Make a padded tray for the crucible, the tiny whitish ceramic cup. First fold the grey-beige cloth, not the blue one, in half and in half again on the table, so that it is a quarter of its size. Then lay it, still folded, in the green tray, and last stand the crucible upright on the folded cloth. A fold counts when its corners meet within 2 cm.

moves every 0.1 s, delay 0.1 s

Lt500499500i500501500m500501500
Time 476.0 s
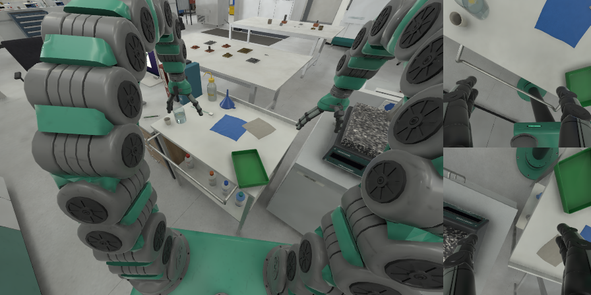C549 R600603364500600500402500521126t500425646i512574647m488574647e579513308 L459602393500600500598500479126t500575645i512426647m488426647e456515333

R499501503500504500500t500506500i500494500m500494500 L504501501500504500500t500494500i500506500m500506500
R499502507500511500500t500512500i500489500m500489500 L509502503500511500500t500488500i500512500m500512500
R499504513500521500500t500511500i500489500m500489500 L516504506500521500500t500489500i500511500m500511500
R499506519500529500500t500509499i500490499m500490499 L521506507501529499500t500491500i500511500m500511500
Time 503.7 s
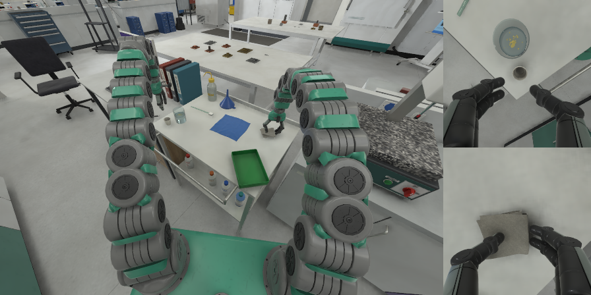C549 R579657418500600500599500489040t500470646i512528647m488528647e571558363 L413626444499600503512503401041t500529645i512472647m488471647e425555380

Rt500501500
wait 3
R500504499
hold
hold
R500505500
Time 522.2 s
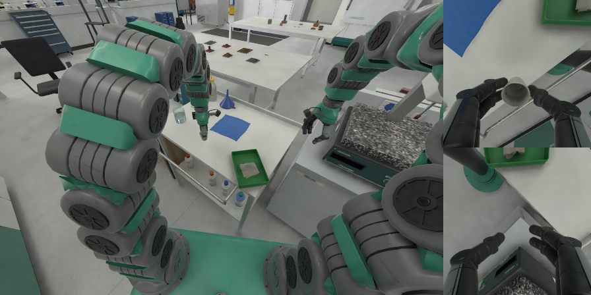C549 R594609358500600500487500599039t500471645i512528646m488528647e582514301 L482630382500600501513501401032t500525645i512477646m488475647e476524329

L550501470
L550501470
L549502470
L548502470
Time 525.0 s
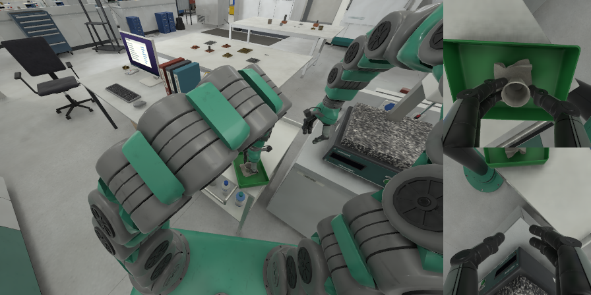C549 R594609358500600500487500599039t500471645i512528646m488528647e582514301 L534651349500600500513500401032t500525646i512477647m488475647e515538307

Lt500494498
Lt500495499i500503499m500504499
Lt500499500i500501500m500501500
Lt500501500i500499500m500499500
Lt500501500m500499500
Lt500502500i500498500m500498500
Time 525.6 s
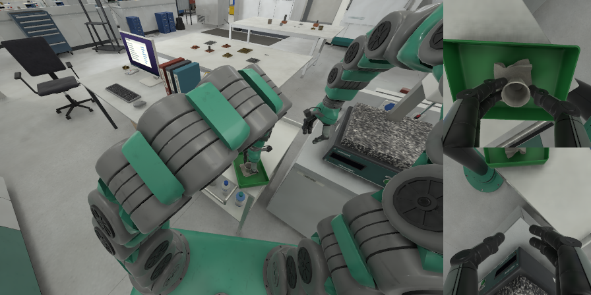C549 R594609358500600500487500599039t500471645i512528646m488528647e582514301 L534651349500600500513500401034t500526646i512476647m488474647e515538307

Lt500503500i500497500m500497500
Lt500506500i500493500m500494500
Lt500510500i500489500m500490500
Lt500511500i500488500m500490500
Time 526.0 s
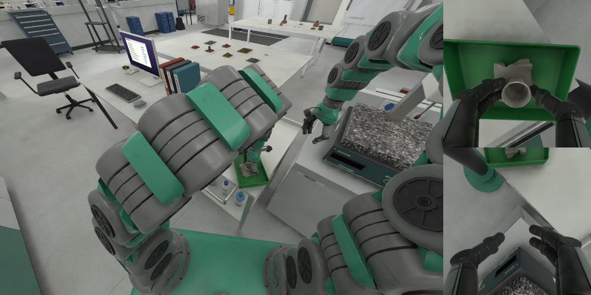C549 R594609358500600500487500599039t500471645i512528646m488528647e582514301 L534652349500600500513500401044t500531646i512471647m488470647e515538307

hold
hold
hold
hold
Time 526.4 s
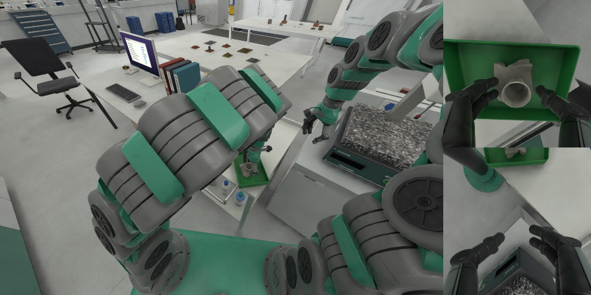C549 R594609358500600500487500599039t500471645i512528646m488528647e582514301 L534652349500600500513500401062t500540646i512461647m488461647e515538307

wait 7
L500499500
L500493500
L500484500
L500474500
L499467501
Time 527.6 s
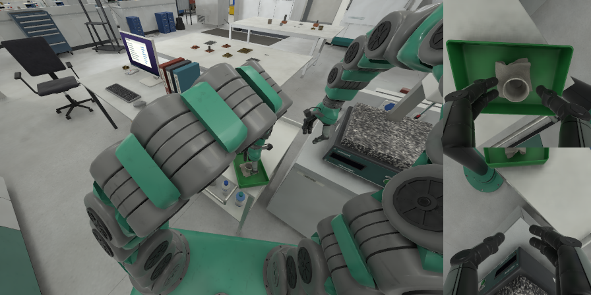C549 R594609358500600500487500599039t500471645i512528646m488528647e582514301 L534647349500600500513500401062t500540646i512461647m488461647e515536306

L492459503
L483455504
L470460507
L459470510
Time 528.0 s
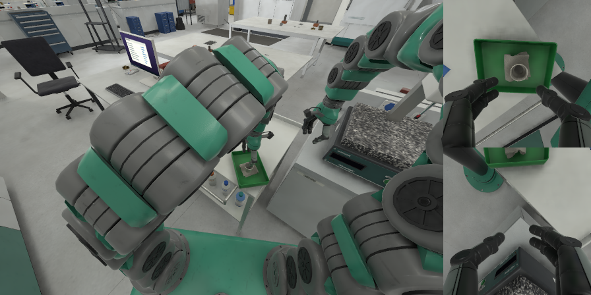C549 R594609358500600500487500599039t500471645i512528646m488528647e582514301 L527628350501600500513500401062t500540646i512461647m488461647e505525301

L451480513
L447485513
L446490513
L447492513
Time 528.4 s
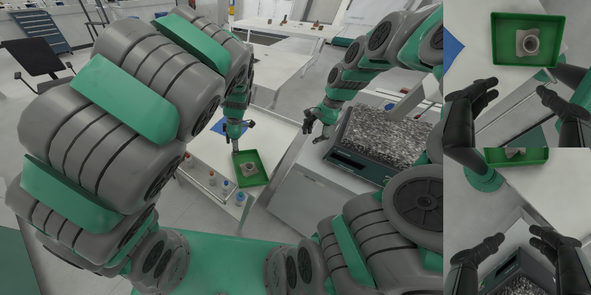C549 R594609358500600500487500599039t500471645i512528646m488528647e583514301 L507621356501600500513500401062t500540646i512461647m488461647e491519304

L456494510
L468495507
L483497504
hold
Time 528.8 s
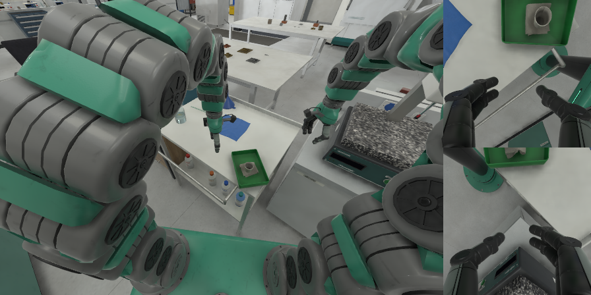C549 R594609358500600500487500599039t500471645i512528646m488528647e582514301 L493619360501600500513500401062t500540646i512461647m488461647e482516306

L499500500
hold
hold
hold
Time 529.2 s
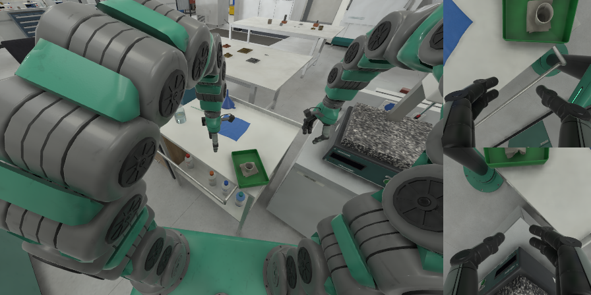C549 R594609358500600500487500599039t500471645i512528646m488528647e582514301 L493619360500600500513500401062t500540646i512461647m488461647e482517306

hold
hold
hold
hold
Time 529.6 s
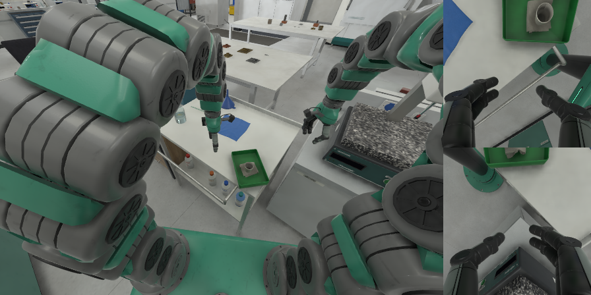C549 R594609358500600500487500599039t500471645i512528646m488528647e582514301 L493619360500600500513500401062t500540646i512461647m488461647e482517306

done
